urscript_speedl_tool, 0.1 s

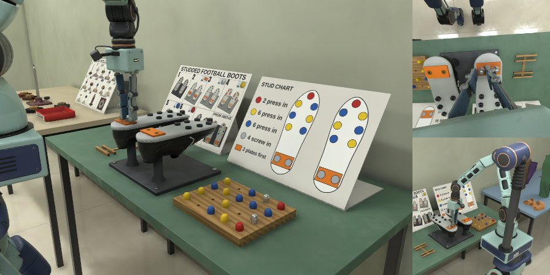R -227 233 991, 0 100 0, -79 0 62, 25. Base. Camera 404, 0 30 95, 100 0 0

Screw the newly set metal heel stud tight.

speedl(in_tool([0.000, 0.000, 0.000, 0.00, 0.00, -0.81]), a=5)
rq_move(210)
set_base([0.000, 0.000, 0.00])
